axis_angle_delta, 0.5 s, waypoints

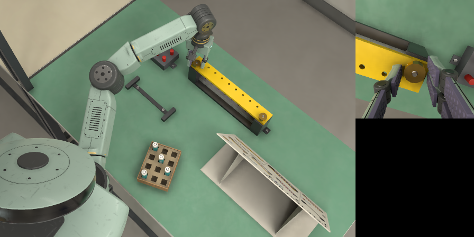R 845 -20 123, 0 0 -100, -14 99 0, 36. Base. Camera 76 -358 1367, 38 20 -90, 52 -85 3

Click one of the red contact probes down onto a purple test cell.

position: 1.1 3.8 4.9; rotation: 0.00 0.00 1.00 21.3
base: 0.0 0.0 0.0
